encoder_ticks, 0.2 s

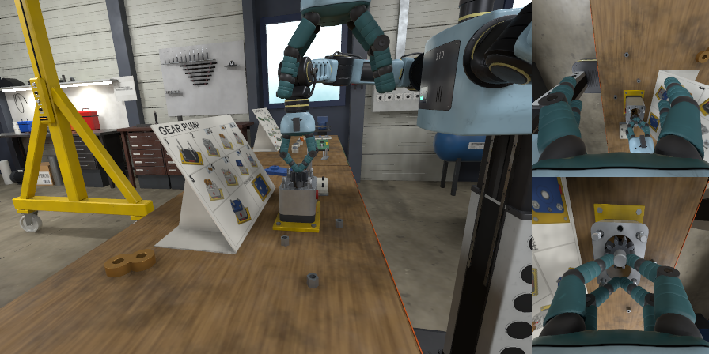R joints 96 -5 -98 70 -80 84 73, 447 105 138, -2 1 -100, -100 -3 2, 11, tips 19 -14 130, 19 13 131, -19 4 130, -19 -5 130. L joints 124 79 -95 112 -73 114 34, 379 367 313, 0 1 -100, 100 -2 0, 112, tips 19 66 131, 19 -66 131, -19 -66 131, -19 66 131. Torso joints 755. Base. Camera 395 748 294, 20 -94 -27, -98 -20 -5
3141,1987,932,2842,1136,3001,2874,11,19,-14,130,19,13,131,-19,4,130,-19,-5,130,3464,2952,962,3317,1215,3345,2435,112,19,66,131,19,-66,131,-19,-66,131,-19,66,131,755,0,0,2048

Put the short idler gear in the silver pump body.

3134,1986,926,2843,1131,2994,2876,0,19,7,120,19,-21,109,-19,-25,108,-19,24,109,3464,2953,962,3318,1215,3345,2435,111,18,66,131,19,-66,132,-19,-67,131,-19,66,131,755,0,0,2048
